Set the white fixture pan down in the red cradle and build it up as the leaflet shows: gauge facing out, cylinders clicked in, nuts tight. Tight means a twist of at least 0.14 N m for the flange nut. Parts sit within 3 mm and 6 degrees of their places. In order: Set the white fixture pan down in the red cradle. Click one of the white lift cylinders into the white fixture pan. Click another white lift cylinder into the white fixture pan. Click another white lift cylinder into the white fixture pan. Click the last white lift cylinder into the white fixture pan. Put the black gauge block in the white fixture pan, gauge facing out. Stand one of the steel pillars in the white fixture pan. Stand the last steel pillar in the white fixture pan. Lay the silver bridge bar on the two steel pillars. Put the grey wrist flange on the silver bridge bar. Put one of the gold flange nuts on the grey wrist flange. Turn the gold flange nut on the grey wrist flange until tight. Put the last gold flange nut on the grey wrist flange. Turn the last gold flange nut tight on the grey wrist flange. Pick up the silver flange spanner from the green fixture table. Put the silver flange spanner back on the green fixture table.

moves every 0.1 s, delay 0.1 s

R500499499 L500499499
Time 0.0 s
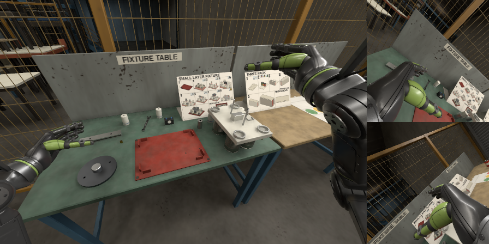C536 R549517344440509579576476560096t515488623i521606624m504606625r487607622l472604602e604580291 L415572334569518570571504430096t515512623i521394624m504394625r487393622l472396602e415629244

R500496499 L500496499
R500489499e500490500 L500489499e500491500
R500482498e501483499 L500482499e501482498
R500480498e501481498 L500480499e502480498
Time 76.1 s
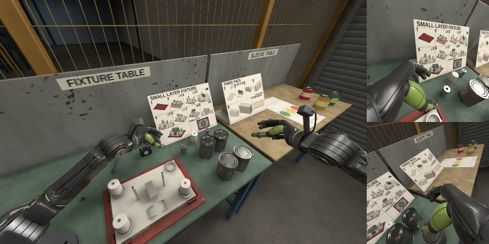C536 R573585354439557555567500574061t515509624i524585625m506584625r490540566l479539560e630571248 L474605363571567523532499405063t515492625i524415626m506414625r490460566l478461559e398604278

L537499538500504501500
L536504537500504501500
L535510537500504501500
L532518534500504501500
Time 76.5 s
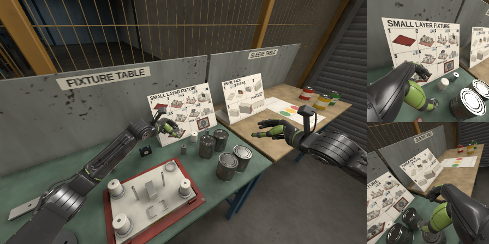C537 R573585354439557555567500574061t515509624i524585625m506584625r490540566l479539560e630571248 L491606380571569517525499403063t515492625i524415626m506414625r490460566l478461559e415600293

L529524531501503501500
L522526525501502501500
L514523517501502501500
L505514509
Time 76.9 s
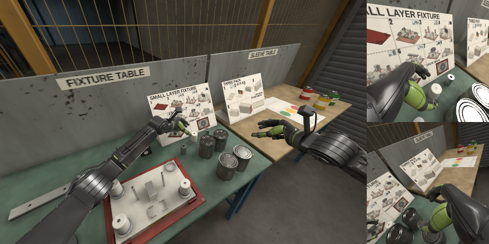C537 R573585354439557555567500574061t515509624i524585625m506584625r490540566l479539560e629571247 L505616393570570512518499402063t515492625i524415626m506414625r490460566l478461559e431597301

hold
hold
L498499499
L499500499
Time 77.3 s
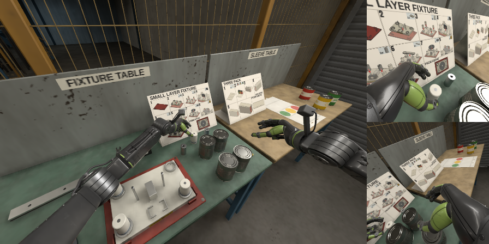C537 R573585354439557555567500574061t515509624i524585625m506584625r490540566l479539560e629571247 L506620396570571512517500401063t515492625i524415626m506414625r490460566l478461559e434596302

L503506499
L508514500
L510519500
L510519500
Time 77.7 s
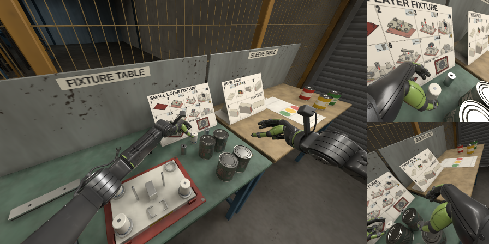C537 R573585354439557555567500574061t515509624i524585625m506584625r490540566l479539560e629571247 L508623396570571512518500402063t515492625i524415626m506414625r490460566l478461559e437597302

L508516501
L507513501
L503508500
L501502499
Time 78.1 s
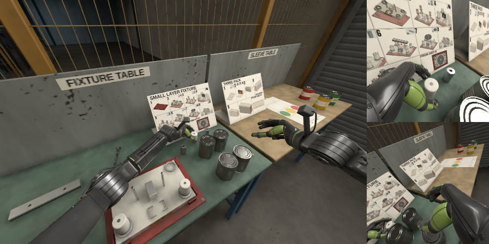C537 R573585354439557555567500574061t515509624i524585625m506584625r490540566l479539560e629571247 L512631397570570512518500402063t515492625i524415626m506414625r490460566l478461559e442598301

L499499499
Lt500497500i500502500m500504500
Lt500496500i500503500m500505500
Lt500496500m500505500
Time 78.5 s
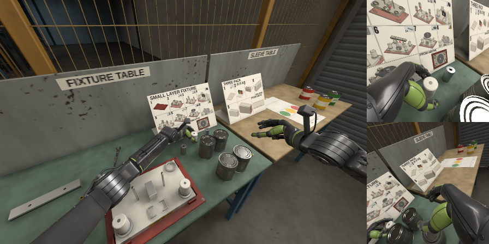C537 R573585354439557555567500574061t515509624i524585625m506584625r490540566l479539560e629571247 L513632397570570512518500402060t515491625i523415626m506416626r490460566l478461559e443598301

Lt500496500i500503500m500505500
Lt500496500i500504500m500505500
Lt500496500i500504500m500505500
Lt500496500i500505500m500505500
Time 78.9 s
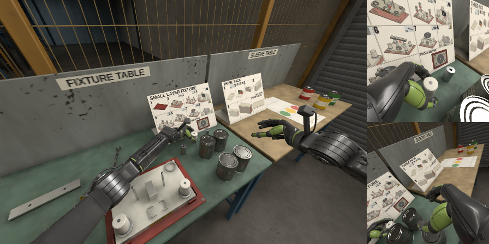C537 R573585354439557555567500574061t515509624i524585625m506584625r490540566l479539560e629571247 L513632397570571512518500402050t515486625i523420626m506423626r490460566l478461559e443598301

Lt500496500i500506500m500505500
Lt500496500i500506500m501505500
Lt500496500i500507500m501505500
Lt500495500i500507500m500500499
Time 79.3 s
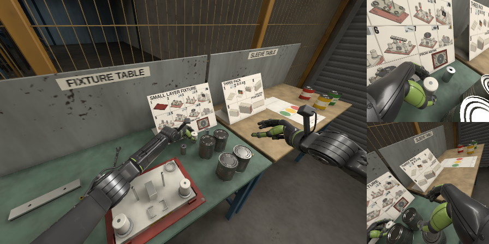C537 R573585354439557555567500574061t515509624i524585625m506584625r490540566l479539560e629571247 L513632397570571512518500402039t515482625i523427626m506428626r490460566l478461559e443598301

Lt500500499i500507500
hold
Lt500493499i500504499m500505500r500500499
Lt501484498i499506498m500508499r500500497l501500498
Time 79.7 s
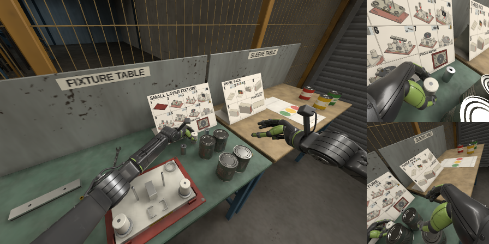C537 R573585354439557555567500574061t515509624i524585625m506584625r490540566l479539560e629571247 L513632397570571512518500402037t515482624i524432626m506428625r490460566l478461559e443598301

L499493498t502478496i499509497m500510498
L499485498m500509497r500500497l501499497e496494504
L499477499t502480495i499511497m500510497r500500497
L499473499r500500497l500500498
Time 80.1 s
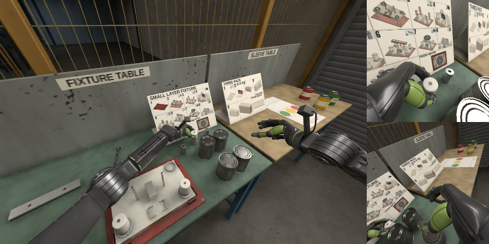C537 R573585354439557555567500574061t515509624i524585625m506584625r490540566l479539560e629571247 L513628397570571512518500402033t515479624i524432626m506430625r490460563l479460556e442598302

L499475499r500500497l500500498
L499478499
L499486499r500499497l500499498
hold
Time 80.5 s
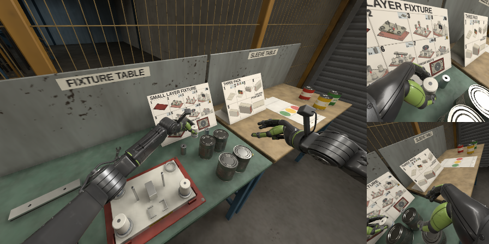C537 R573585354439557555567500574061t515509624i524585625m506584625r490540566l479539560e629571247 L513619397570571512518500402033t515479624i524433626m507430625r490460559l479460554e440595303

Ll500499498
Lt503480495r499499498l500499498
hold
hold
L499498498r500498499
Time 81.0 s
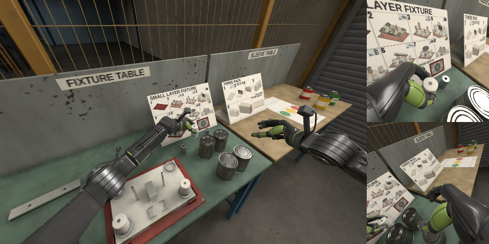C537 R573585354439557555567500574061t515509624i524585625m506584625r490540566l479539560e629571247 L513618397570571512518500402033t515479624i524433626m507430625r490458556l478458551e440594303

L498497498
hold
hold
hold
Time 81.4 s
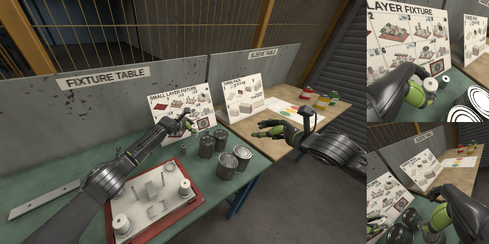C537 R573585354439557555567500574061t515509624i524585625m506584625r490540566l479539560e629571247 L513618397570571512518500402033t516479624i524433626m507430625r490457556l478458551e439594303

L493491488500502500500
L486485477500504501500
L478483467500506501500
L474483460499508501500e458505488
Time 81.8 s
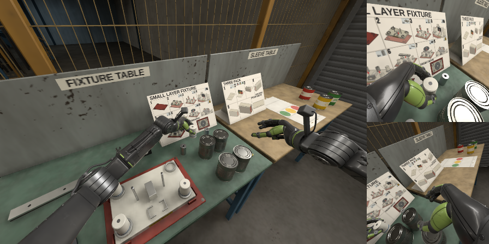C537 R573585354439557555567500574061t515509624i524585625m506584625r490540566l479539560e629571247 L509614390570571510514500401033t516479624i524433626m507430625r490457556l478458551e434596302

L471489456499509502500
L471495454499509502500t502480496m499511496
L471499453499509502500
L471501453500509501500
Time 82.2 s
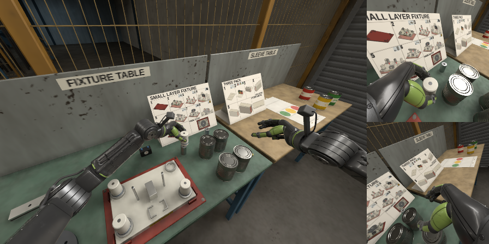C537 R573585354439557555567500574061t515509624i524585625m506584625r490540566l479539560e630571247 L497610371568573501502500400033t516479624i524433626m506431625r490457556l478458551e415599295

L472506455500509501500
L473510457499508502500
L477512465499507501500
L484511475500506500500
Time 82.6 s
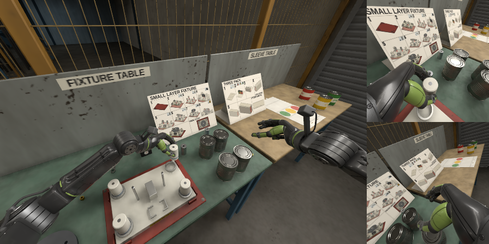C536 R573585354439557555567500574061t515509624i524585625m506584625r490540566l479539560e630571248 L485614352566575494490500400033t516480625i524433626m506431625r490457556l478458551e399601282

L492506486
L497501495
hold
hold
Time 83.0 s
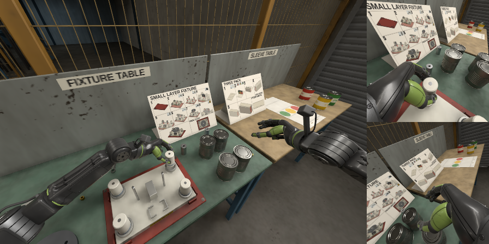C536 R573585354439557555567500574061t515509624i524585625m506584625r490540566l479539560e630571248 L482616347566575491486500401033t516480625i524433626m506431625r490457556l478458551e393601276

L499506499500500503500
L499512499500500504500
L499513499e500501499
L499511499501500501500
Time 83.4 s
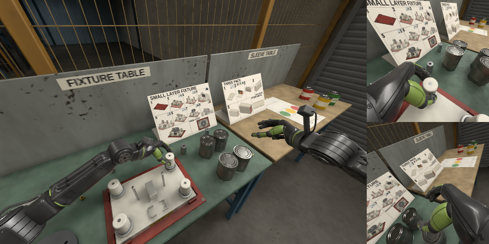C536 R573585354439557555567500574061t515509624i524585625m506584625r490540566l479539560e630571248 L482620347563577491486500401033t516480625i524433626m506431625r490457556l478458551e394602276

L499510499
L499509498
L499505498
hold
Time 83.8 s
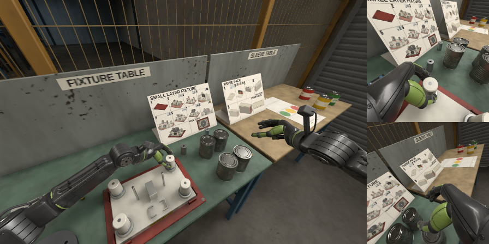C536 R573585354439557555567500574061t515509624i524585625m506584625r490540566l479539560e630571248 L482624348563578492486501401033t517480625i524433626m506431625r490457556l478458551e394602276

Lt500480495
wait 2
L499501498
L499499498
L499497499
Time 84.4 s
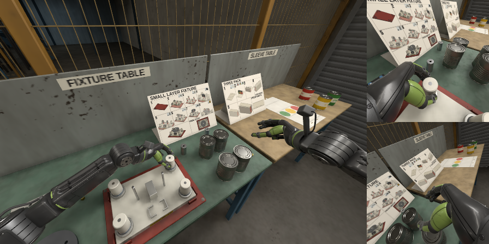C536 R573585354439557555567500574061t515509624i524585625m506584625r490540566l479539560e630571248 L482624348562578492486501401033t517480624i524433625m506431625r490457556l478458551e394602276

L499495499
hold
hold
L499497499500500500500t500485497i499507498m500507497
L499499499500500501500t500495499i500502499m500503499
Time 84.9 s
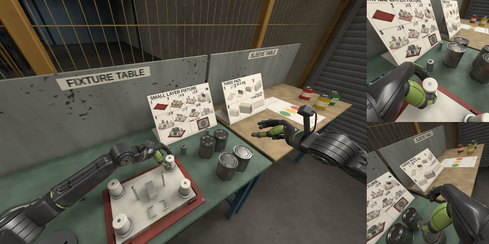C537 R573585354439557555567500574061t515509624i524585625m506584625r490540566l479539560e630571247 L482623347562578492487500401033t516480624i524433625m506431625r490457556l478458551e394602276

Lt500501500i500499500m500499500
Lt500503500i500497500m500497500
L499499499t500505500i500495500m500495500
Lt500513500i500482500m500486500r500502504l501502502
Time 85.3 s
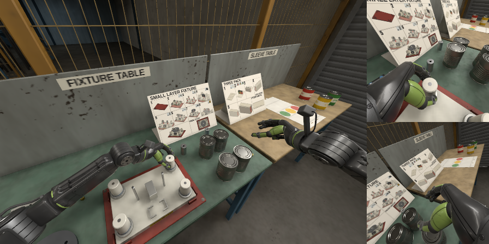C536 R573585354439557555567500574061t515509624i524585625m506584625r490540566l479539560e630571248 L482623348561578492487500401038t515482625i524431625m506428625r490457556l478458551e394602276

Lt500509500i500485500m500488500l500501503
Lt500505500i499491500r500502507l500502506
Lr500500504l500500504
L498499499t500499500r500500502
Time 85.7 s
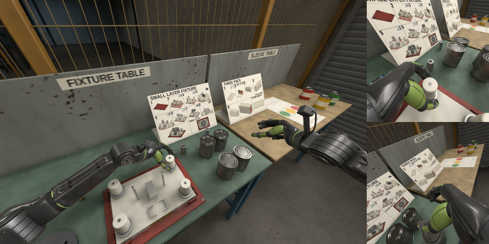C536 R573585354439557555567500574061t515509624i524585625m506584625r490540566l479539560e630571248 L482623348561579492487500401061t515492625i524415626m506416625r490459562l478460556e394602276

L490496500r500500502l501500502
L481493502l500500502
L473490503r500500502
L468490503r500500502l500500501
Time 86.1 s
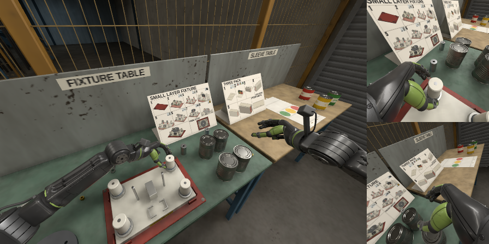C536 R573585354439557555567500574061t515509624i524585625m506584625r490540566l479539560e630571248 L477622348561579492487500401060t515491625i523416626m506416625r490459564l478460558e392600275

L472491503
L479493502r500501501
L489496501l501501500
L497498500
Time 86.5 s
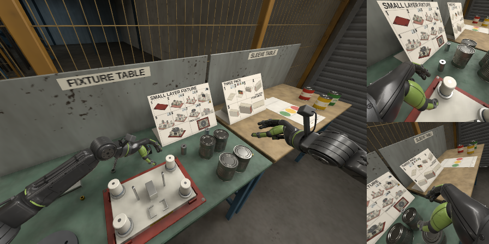C536 R573585354439557555567500574061t515509624i524585625m506584625r490540566l479539560e630571248 L467618350561579492487500401060t515491625i523416626m506416625r490460566l478460559e386595272

hold
hold
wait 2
L497499503501504502500
L493500507503508504500t500501500i500499500m500498500
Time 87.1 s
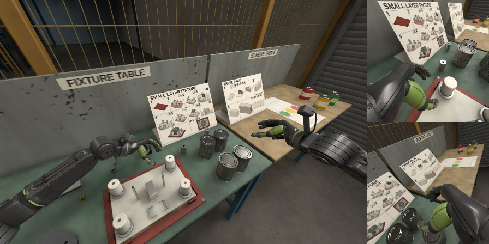C536 R573585354439557555567500574061t515509624i524585625m506584625r490540566l479539560e630571248 L466618350561579492486500401060t515491625i523416626m506416625r490460566l479461559e385595272

L491501511504511506500
L489501513505513507500t500502500i500498500m500498500
L489501514506514508500
L488501514507514508500t500503500i500498500m500498500
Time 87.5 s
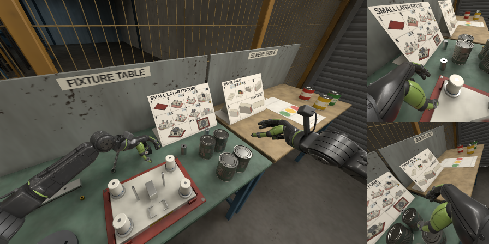C536 R573585354439557555567500574061t515509624i524585625m506584625r490540566l479539560e630571248 L463619354553584487471504404063t515492625i523415626m506414625r490460566l479461559e387593276

L488501514507514508500t500502500
L488501514506514508500t500502500i500498500
L489501514506514508500
L489501514506514508500t500502500i500498500m500498501
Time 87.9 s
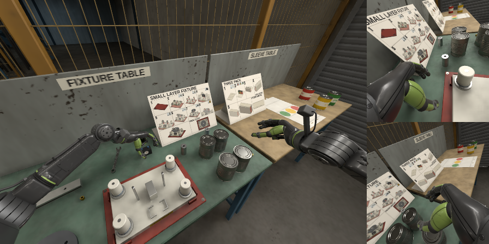C536 R573585354439557555567500574061t515509624i524585625m506584625r490540566l479539560e630571248 L457620361539591486450508413067t515494625i523413626m506412625r490460566l479461559e390591282

L489501514506514508500
L488501513506514508500t500502500i500498500m500498500
L488501513506514508500
L488501514507514508500t500502500i500498500m500498500
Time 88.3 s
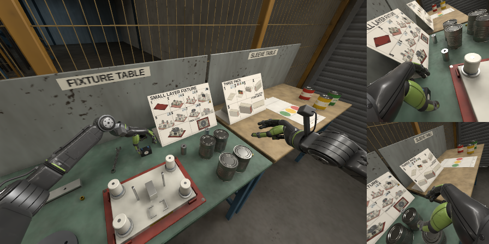C537 R573585354439557555567500574061t515509624i524585625m506584625r490540566l479539560e630571247 L452622367525596487432508427071t515496625i524411626m506410626r490460566l479461559e395588288

L489501513507514508500m500498500
L489501513506514508500t500502500i500498500m500498500
L488501513506513508500t500502500
L489501512506513508500i500498500m500499500
